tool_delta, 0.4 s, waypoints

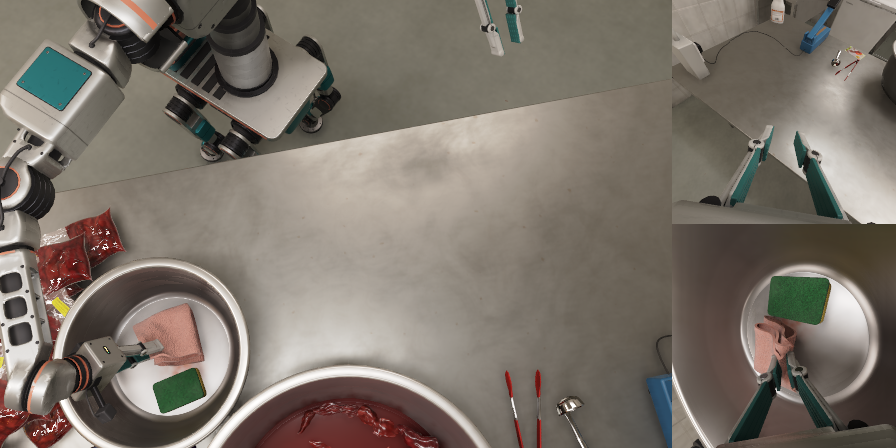R -376 1152 31, 41 88 24, -62 46 -63, 10. L 327 918 603, 41 74 -54, -80 0 -60, 36. Camera 1219, 0 97 25, 100 0 0

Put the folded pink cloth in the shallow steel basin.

R490532512475499497497 L500500500500500500500
